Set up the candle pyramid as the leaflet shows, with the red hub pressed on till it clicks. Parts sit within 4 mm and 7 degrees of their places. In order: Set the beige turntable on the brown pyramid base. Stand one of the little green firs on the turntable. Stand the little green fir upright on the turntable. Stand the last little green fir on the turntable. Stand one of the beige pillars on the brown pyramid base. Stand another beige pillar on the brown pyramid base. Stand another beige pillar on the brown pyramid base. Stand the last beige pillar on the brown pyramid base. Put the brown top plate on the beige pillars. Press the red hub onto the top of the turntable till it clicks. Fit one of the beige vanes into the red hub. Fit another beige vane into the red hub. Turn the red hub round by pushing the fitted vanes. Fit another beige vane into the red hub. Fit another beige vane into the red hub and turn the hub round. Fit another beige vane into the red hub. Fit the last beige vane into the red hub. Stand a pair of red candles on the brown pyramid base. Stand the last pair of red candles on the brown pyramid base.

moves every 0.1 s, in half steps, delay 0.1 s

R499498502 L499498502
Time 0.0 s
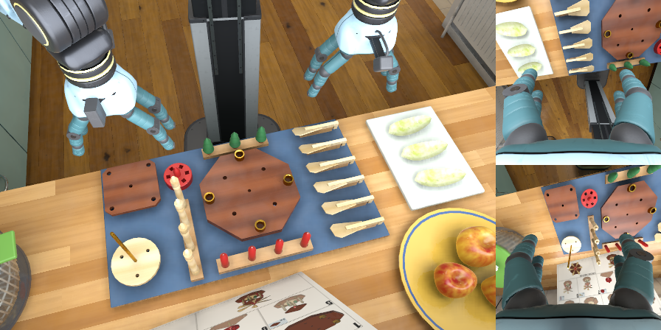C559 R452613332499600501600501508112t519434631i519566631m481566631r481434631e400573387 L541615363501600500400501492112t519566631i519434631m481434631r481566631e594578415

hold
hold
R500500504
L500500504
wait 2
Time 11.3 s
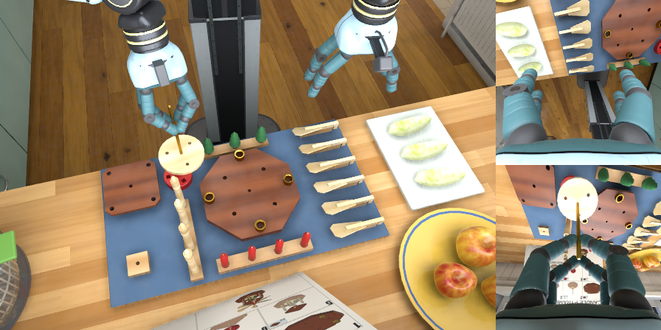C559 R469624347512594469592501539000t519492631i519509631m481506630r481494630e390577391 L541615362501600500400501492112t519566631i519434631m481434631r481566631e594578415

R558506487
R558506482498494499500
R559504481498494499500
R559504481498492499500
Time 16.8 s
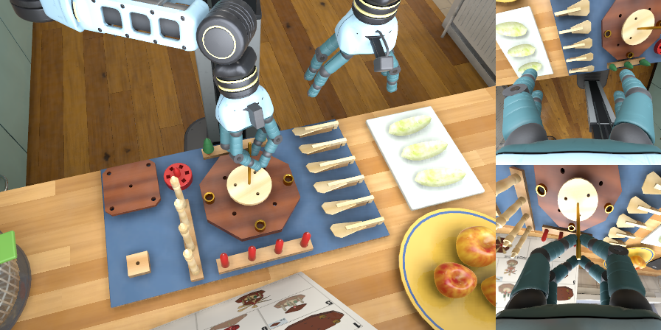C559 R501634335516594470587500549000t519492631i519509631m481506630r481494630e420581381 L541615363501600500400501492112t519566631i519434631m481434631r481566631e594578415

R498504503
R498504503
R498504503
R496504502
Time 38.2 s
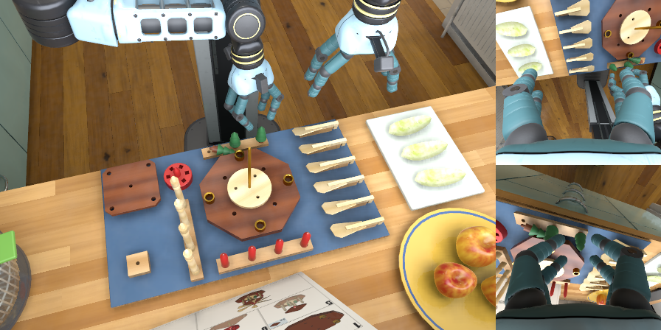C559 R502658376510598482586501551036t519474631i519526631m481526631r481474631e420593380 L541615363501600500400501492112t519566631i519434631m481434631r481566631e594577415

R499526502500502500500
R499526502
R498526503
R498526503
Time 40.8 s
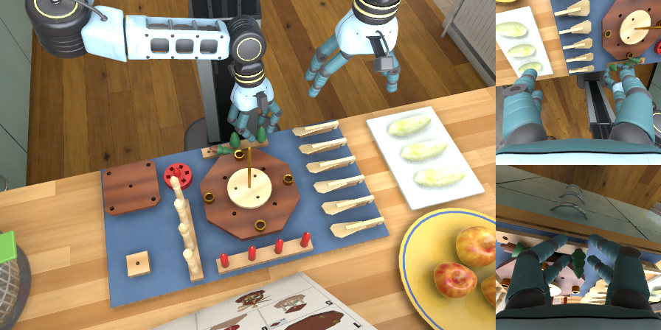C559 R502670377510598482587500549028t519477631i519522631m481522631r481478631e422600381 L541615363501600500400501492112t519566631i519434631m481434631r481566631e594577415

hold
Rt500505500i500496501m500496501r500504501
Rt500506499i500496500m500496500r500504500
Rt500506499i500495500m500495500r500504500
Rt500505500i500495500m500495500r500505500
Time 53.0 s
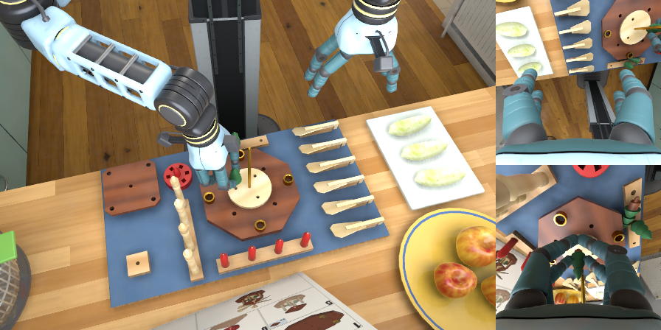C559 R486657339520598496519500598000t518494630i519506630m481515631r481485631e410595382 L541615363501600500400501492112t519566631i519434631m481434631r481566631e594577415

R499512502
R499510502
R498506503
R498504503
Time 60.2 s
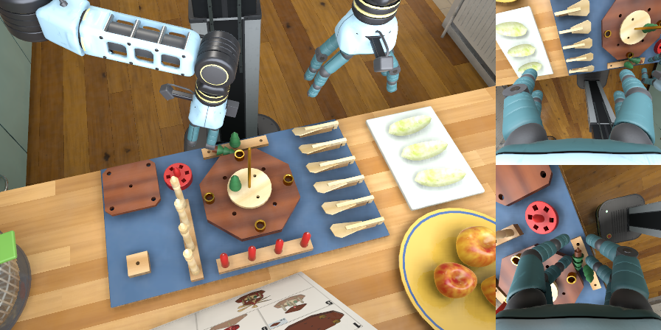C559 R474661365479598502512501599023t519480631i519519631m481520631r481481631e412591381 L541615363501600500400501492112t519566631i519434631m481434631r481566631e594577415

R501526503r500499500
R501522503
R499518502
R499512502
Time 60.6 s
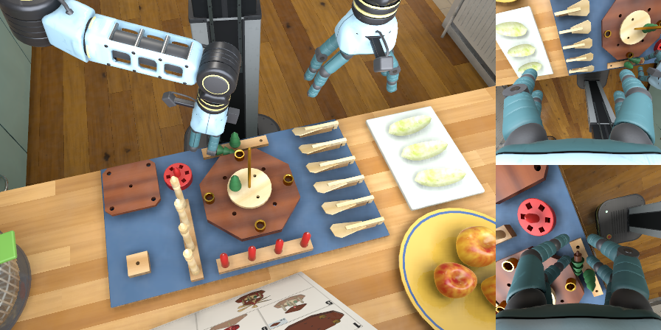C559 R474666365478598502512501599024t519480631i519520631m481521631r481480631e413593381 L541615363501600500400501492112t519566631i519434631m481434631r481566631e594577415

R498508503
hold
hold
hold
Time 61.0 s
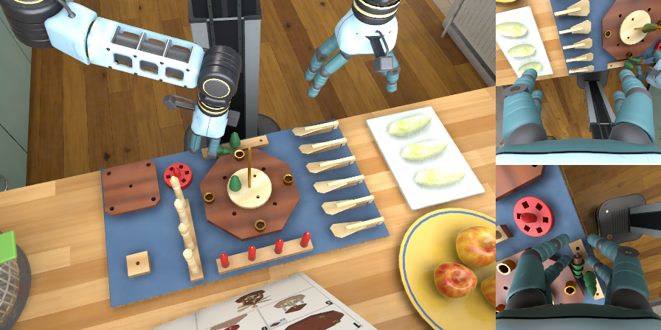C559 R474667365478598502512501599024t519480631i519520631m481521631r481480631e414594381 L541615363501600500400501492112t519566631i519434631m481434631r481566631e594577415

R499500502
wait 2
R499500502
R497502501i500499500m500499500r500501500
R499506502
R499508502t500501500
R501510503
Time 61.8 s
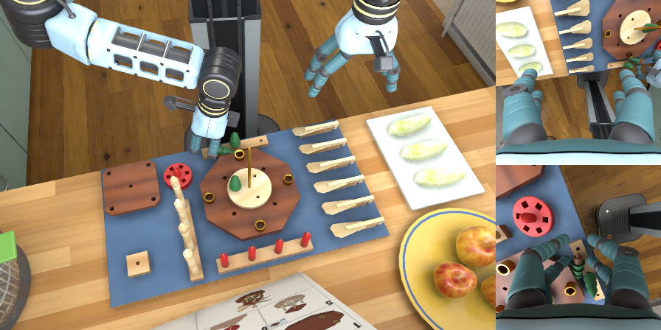C559 R474668365478598502512501599024t519480631i519520631m481520631r481480631e414594381 L541615363501600500400501492112t519566631i519434631m481434631r481566631e594577415

R499508502
R499506502
R498504499
hold
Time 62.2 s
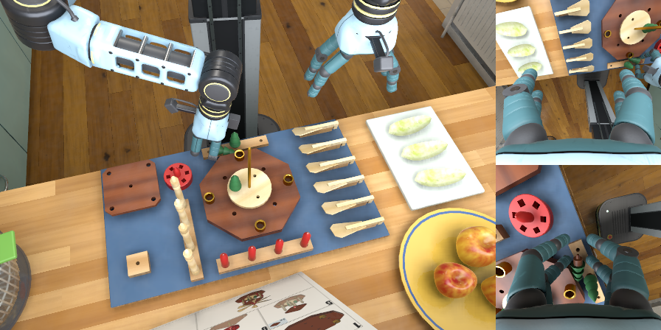C559 R474670365478598502512501599022t519481631i519520631m481520631r481480631e414595381 L541615363501600500400501492112t519566631i519434631m481434631r481566631e594577415

hold
hold
Rt500506500i500495500m500495500r500506500
hold
Rt500506500m500495500r500506500
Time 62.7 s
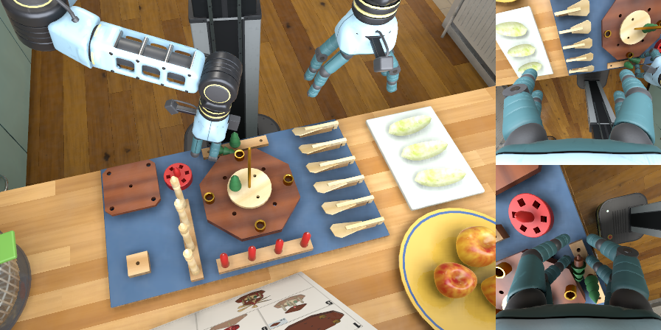C559 R474670365478598502512501599021t519482631i519519631m481519631r481481631e414595381 L541615363501600500400501492112t519566631i519434631m481434631r481566631e594577415

Rt500506500i500495500m500495500r500506500
Rt500506500i500495500m500495500r500506500
Rt500506500i500495500m500499500r500501500
Rt500506500i500495500
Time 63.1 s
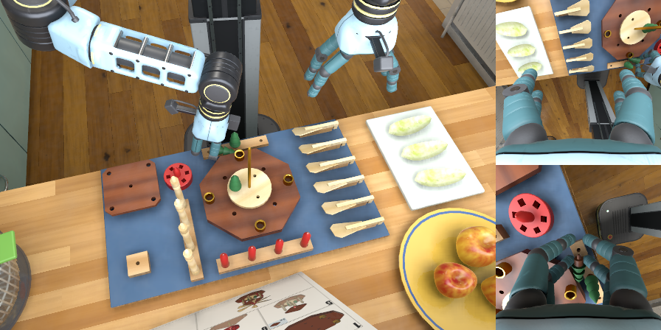C559 R474670365478598502512501599007t519490631i519513631m481515632r481487632e414595381 L541615363501600500400501492112t519566631i519434631m481434631r481566631e594577415

Ri500495500m500500499
Ri500495500r500501499
Ri500495500
Rt500504498i500496498m500494498r500507497
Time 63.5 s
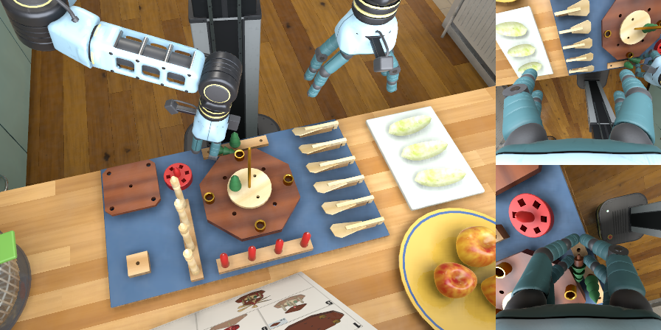C559 R474670365478598502512501599000t519495632i519509631m481515631r481486632e414595381 L541615363501600500400501492112t519566631i519434631m481434631r481566631e594577415

Rt500507496i500491495m500489496r500512495
Rt500509495i500489494m500486495r500514494
Rt500508496r500513495
hold
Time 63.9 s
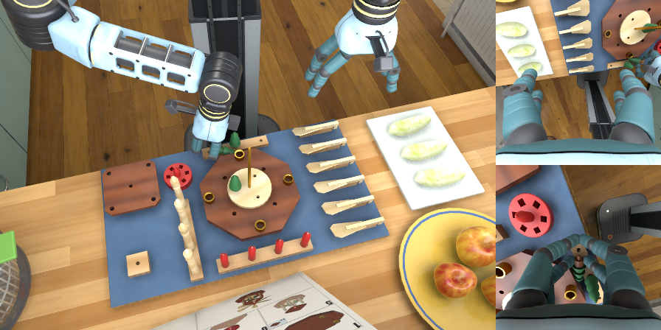C559 R474670365478598502512501599000t519496631i519508631m481514631r481488631e414595381 L541615363501600500400501492112t519566631i519434631m481434631r481566631e594577415

hold
R498498503
R498496503
R495492504
R495490504
R493488503
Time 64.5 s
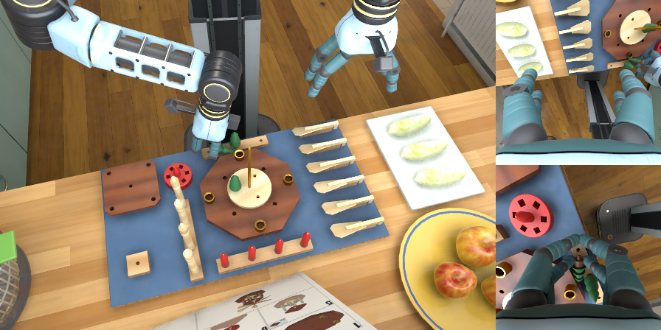C559 R474670365478598502512501599000t519496631i519508631m481514631r481488631e414595381 L541615363501600500400501492112t519566631i519434631m481434631r481566631e594577415

R496486502
R494484501
R496482502
R493482503
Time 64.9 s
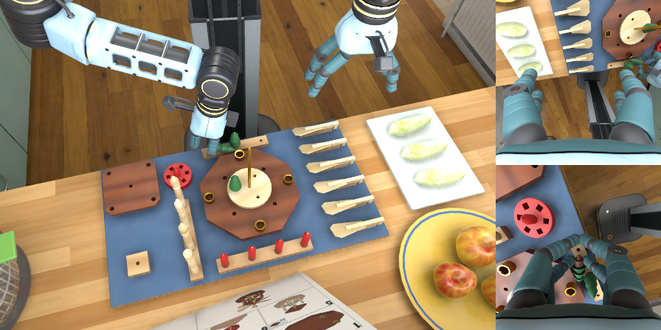C559 R473667365478598502512501599000t519496631i519508631m481514631r481488631e413594381 L541615363501600500400501492112t519566631i519434631m481434631r481566631e594577415

R495482504
R494486501
R497490501
R497494501
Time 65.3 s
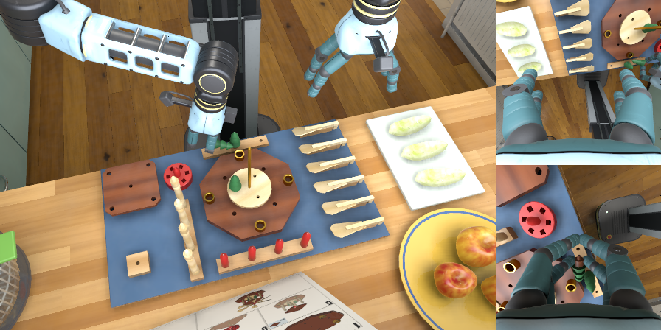C559 R473664365479598502512501599000t519496631i519508631m481514631r481488631e412593381 L541615363501600500400501492112t519566631i519434631m481434631r481566631e594577415

hold
hold
hold
R498496503 L496498502500496500500
R496492502 L496498502502492501500t500499500i500501500m500501500r500499500
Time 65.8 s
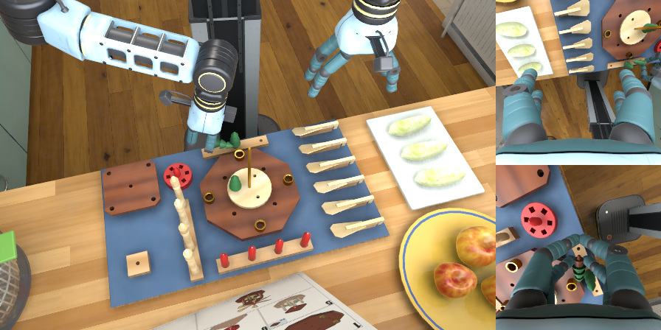C559 R473664365478598502512501599000t519496631i519508631m481514631r481488631e412592381 L541615363501600500400501492112t519566631i519434631m481434631r481566631e594577415

R496484502 L493500503505486503500t500494502i500509503m500509503r500491503
R496478502 L489500503507480504500t500496500i500504500m500504500r500496500
R496472502 L487502501508470505500t500490503i500515504m500515504r500485504
R494466501 L486502500511464505500t500498499i500501499m500501499r500499499
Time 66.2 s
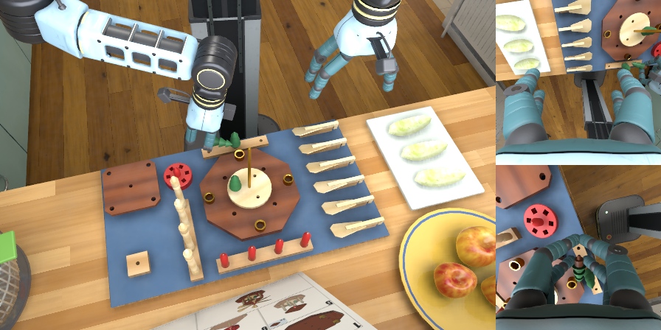C559 R472662365479598502512501599000t519496631i519508631m481514631r481488631e411591381 L540615363499600502401499485107t519562632i519439632m481439632r481561632e593577414

R497464501499500494500 L483502501513460506500t500495501i500508502m500508502r500492502
R500464500498500492500 L480500502513458506500t500487502i500521502m500521502r500479502
R503470499498500485500 L480500502512458507500t500500499i500499498m500499498r500501498
R506474499498500480500 L482500503512458507500t500494501i500509501m500509501r500491501
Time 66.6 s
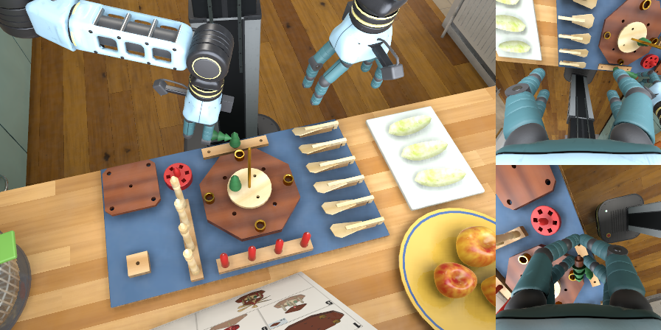C559 R472656365481598501513501599000t519496631i519508631m481514631r481488631e409589382 L537616362494599509407498462092t519555633i519447634m481447634r481553634e592577412

R511480497497500475500 L483500501512458507500t500505497i500490496m500490496r500510496
R514486497498500470500 L483502501512458507500t500497500i500504500m500504500r500496500
R514490497497500467500e459504512 L484502499514458509500t500487500i500521499m500521499r500479499
R514492497495500466500 L483502501515458507500t500498499i500499498m500499498r500501498
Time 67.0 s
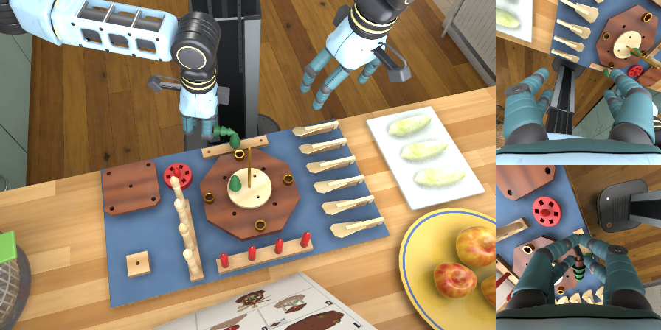C559 R474652364495600500513501599000t519496631i519508631m481514631r481488631e403589383 L534616362487598514421498439088t519553632i519449633m481449633r481551633e591578411

R515490498495500466500 L483500501515456507500t500500499i500496498m500496498r500504498
R515490498495500466500 L482502503513456506500t500498499i500500498m500500498r500499498
R517488496497500467500 L482502503512458507500t500500499i500496499m500496499r500504499
R517488496497500467500 L482502503512458507500t500497499i500501499m500501499r500499499
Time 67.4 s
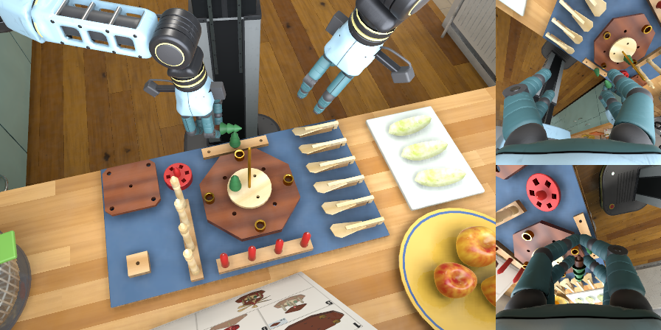C559 R478651363515599497513501599000t519496631i519508631m481514631r481488631e396590386 L531616362478596518439501421079t519549632i519453632m481453632r481547632e591579411

R517488496498500466500 L483502501512458507500t500495499i500509499m500509499r500492499
R515490498496500465500 L485502502512458507500t500497500i500502500m500502500r500498500
R515490498495500466500 L485502502512458507500t500490500i500514499m500514499r500486499
R515490498495500466500 L483502504514458509500t500499500i500501500m500501500r500499500e506498506
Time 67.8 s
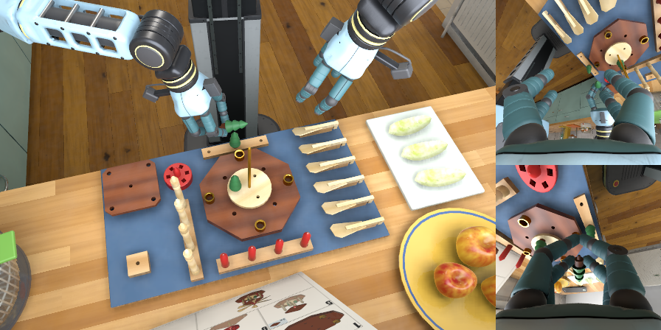C559 R482649362535594495513500599000t519496631i519508631m481514631r481488631e390593389 L528617362470594518462505408068t519543631i519459631m481459631r481541631e591580411

R517488496495500466500 L483502504514458509500t500499500i500499500m500499500r500501500
R517488496495500466500 L485500502514458509500t500499500i500497500m500497500r500503500
R517490496497500467500 L485500502513456506500t500499500i500499500m500499500r500501500
R517492499497500467500 L485502502513456506500t500496500i500503500m500503500r500497500
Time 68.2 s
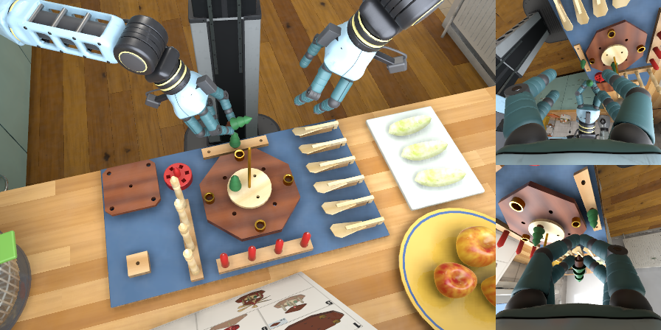C559 R485647361552585493513500599000t519496631i519508631m481514631r481488631e385597393 L525617362461590517486512402064t519541631i519461631m481461631r481539631e593580413

R517492499496500465500 L483502504512458507500t500492500i500513499m500513499r500487499
R515492498495500466500 L483500504514458509500t500496500i500504500m500504500r500496500
R517492496495500466500 L483498504514458509500t500493499i500511499m500511499r500489499
R517492496497500467500 L483500501514458509500t500488498i500516497m500516497r500484497
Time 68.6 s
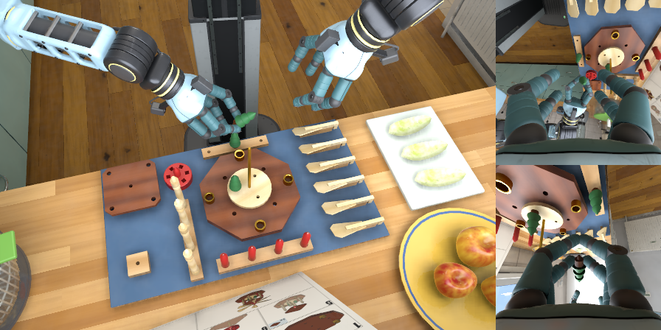C559 R489645360568572491513500599000t519496631i519508631m481514631r481488631e381601396 L522617362453587513511520403050t519534631i519468631m481468631r481532631e595581415

R515494498496500472500 L483502501512458507500t500498500i500500501m500500501r500500501
R513494499498502477500 L483504501512458507500t500500501i500499500m500499500r500501500
R509494501497502482500 L483502504512458507500i500493501m500493501r500506501
R506494501499500487500 L483502504514458509500t500498500i500499500m500499500r500501500
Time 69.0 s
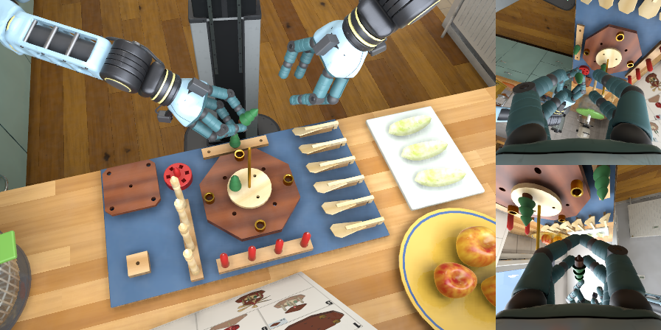C559 R492644359580560490513499599000t519496631i519508631m481514631r481488631e379605399 L519618362447584506535529411040t519529631i519473631m481473631r481527631e597582417

L485502505514458509500
R501498503499500497500 L483502504515458507500t500496500i500504500m500504500r500497500
L483502504513458506500t500493499i500512498m500512498r500488498
L482504503510462506500t500497500i500504500m500504500r500496500
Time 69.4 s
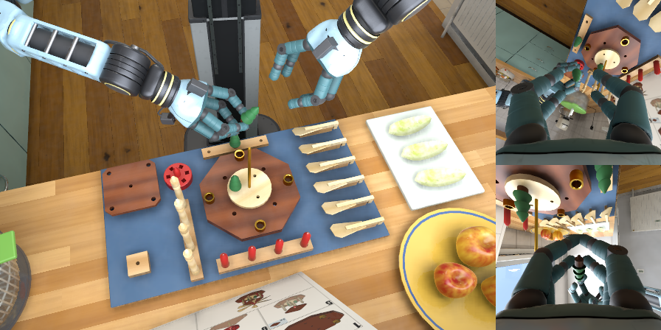C559 R493643359583555490513499599000t519496631i519508631m481514631r481488631e379606400 L516618362442582499555538425039t519527631i519472631m481472631r481528631e598582420

L481506504508468505500t500491498i500513497m500513497r500487497
L481510504508474505500t500501501i500497501m500497501r500503501
L480514506505484503500i500497501m500497501r500503501
L481520504503490502500t500504501
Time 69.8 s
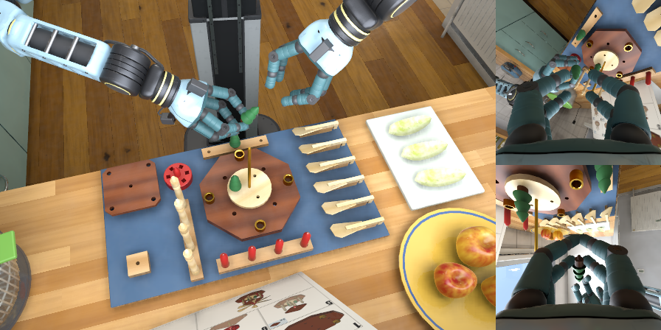C559 R493643359583555489513499599000t519496631i519508631m481514631r481488631e379606400 L513619362441580491568544441022t519520630i519482629m481482629r481518629e599582421

L480524506e494498491
L481524504
L479524503
L479526503
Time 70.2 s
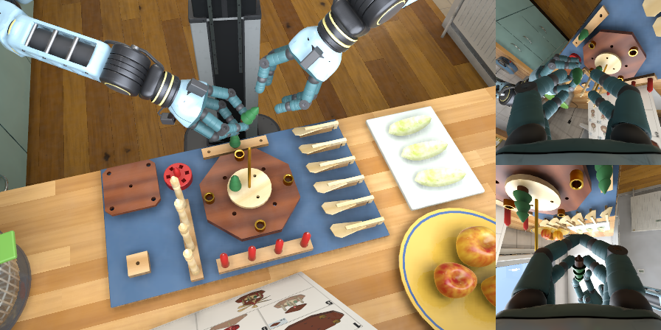C559 R493643359583555489513499599000t519496631i519508631m481514631r481488631e379606400 L509623362440580490570545445032t519524631i519476631m481476631r481524631e598582420

L479526503
L481526504
L483522504
L485518505
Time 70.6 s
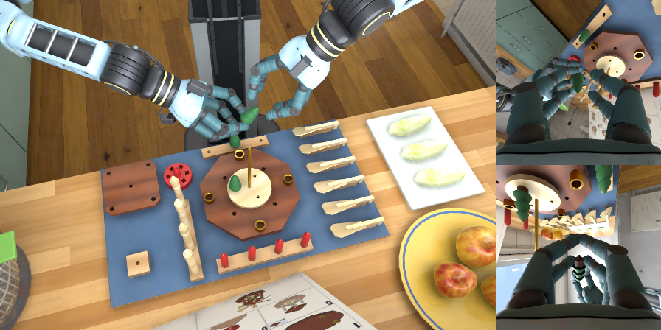C559 R493643359583555489513499599000t519496631i519508631m481514631r481488631e379606400 L506628362441580490570545445032t519524631i519476631m481476631r481524631e597583417

L491512504
L493508503
hold
hold
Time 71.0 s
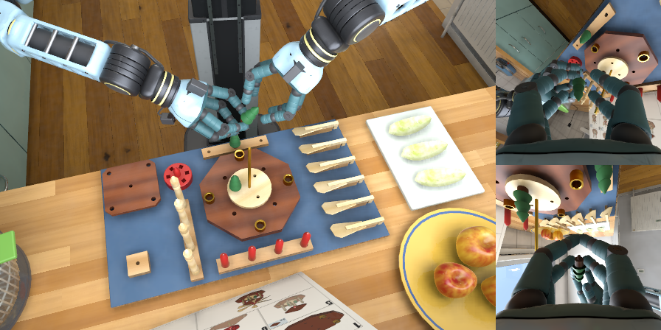C559 R493643359583555489513499599000t519496631i519508631m481514631r481488631e379606400 L504631362440580490570545445032t519524631i519476631m481476631r481524631e596584416

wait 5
R501500503 L500498504
hold
hold
hold
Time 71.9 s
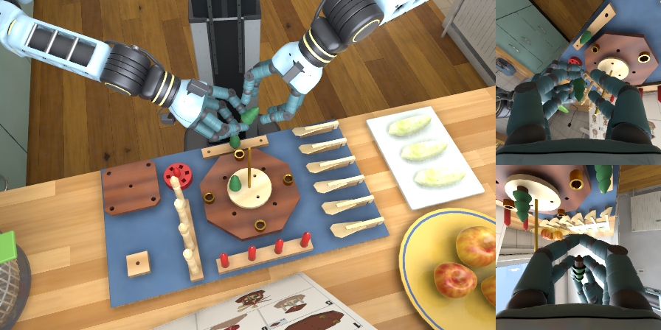C559 R493643359583555489513499599000t519496631i519508631m481514631r481488631e379607400 L503631363440580490570545445032t519524631i519476631m481476631r481524631e596584416

R501498503
hold
L499500502
L496502502
L494506501
L493508503
L493510503
L492510502
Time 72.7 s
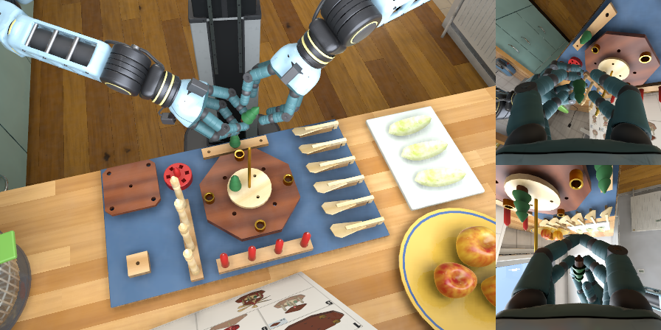C559 R494643359583555489513499599000t519496631i519508631m481514631r481488631e379606400 L503632363441580490570545445032t519524631i519476631m481476631r481524631e596584416

L492512502t500499500i500501500m500501500r500499500
L492512502i500501500m500501500
L493512503i500501500m500501500
L493508503i500499500m500499500
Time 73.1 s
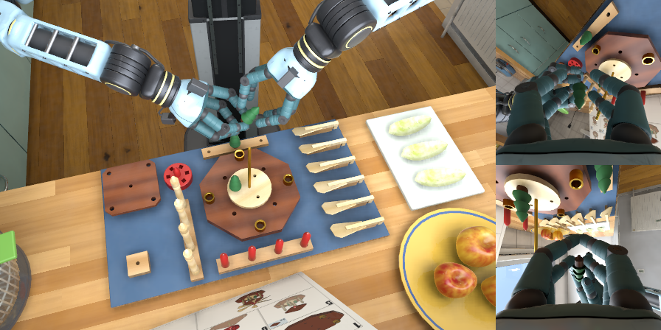C559 R494643359583555489513499599000t519496631i519508631m481514631r481488631e379606400 L501634362440580490570545445031t519524631i519477631m481477631r481523631e595585415

L496506502i500499500m500499500
Lr500501500
hold
hold
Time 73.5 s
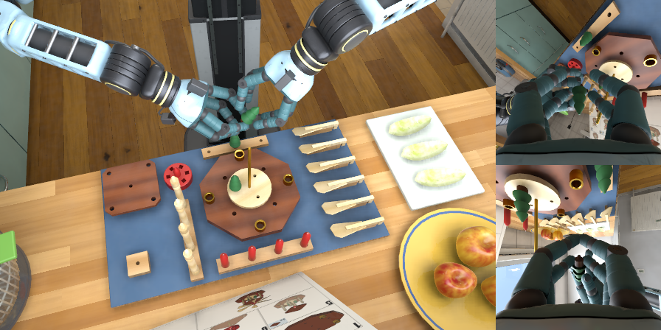C559 R494643359583555489513499599000t519496631i519508631m481514631r481488631e379606400 L501636362441580490570545445031t519523631i519476631m481476631r481523631e594586414

L501502503
hold
L501502503
hold
hold
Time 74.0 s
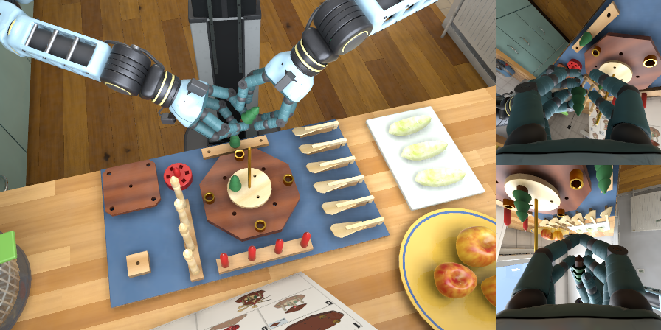C559 R494643359583555489513499599000t519496631i519508631m481514631r481488631e379606400 L501636362440580490570545445031t519523631i519476631m481476631r481524631e595586414

Lt500495500i500505500m500505500r500495500
hold
Lt500495500
Lt500495500i500505500m500505500r500495500
Lt500495500i500505500m500505500r500495500
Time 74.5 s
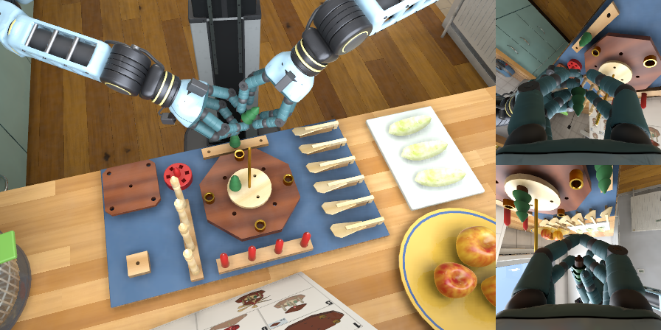C559 R494643359583555489513499599000t519496631i519508631m481514631r481488631e379606400 L501636362440580490570545445022t519518631i519480631m481481631r481520631e595586414

Lt500495500i500505500m500505500r500495500
Lt500495500i500505500m500500499r500499500
Lt500495500i500505500m500499500r500501500
Lt500495500i500505500
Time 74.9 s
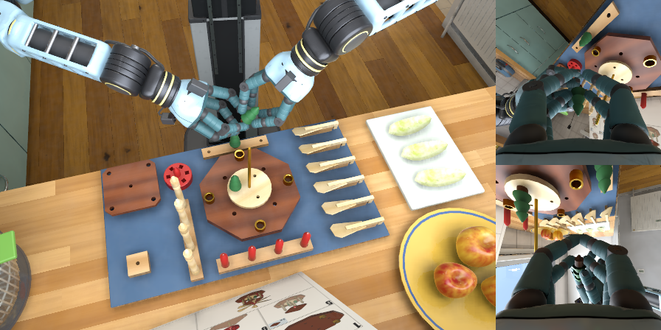C559 R494643359583555489513499599000t519496631i519508631m481514631r481488631e379606400 L501636362440580490570545445010t519512631i519486631m481482631r481517632e595586414

Lt500495500i500505500
Lt500495500i500505500
Lt500496500i500505500r500499500
Lt500497500i500505500m500501500
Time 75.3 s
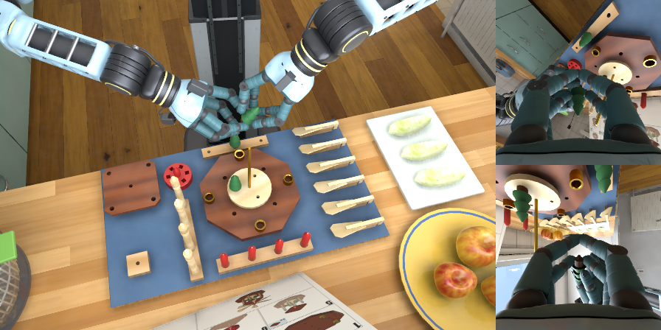C559 R494643359583555489513499599000t519496631i519508631m481514631r481488631e379606400 L501636362440580490570545445000t519506631i519492631m481481631r481518631e595586414

Lt500498499i500503499m500504499r500495499
Lt500495497i500507496m500509497r500491497
Li500507496m500509497r500491497
Lt500494498i500508496m500510497r500490497
Lt500495498r500491497
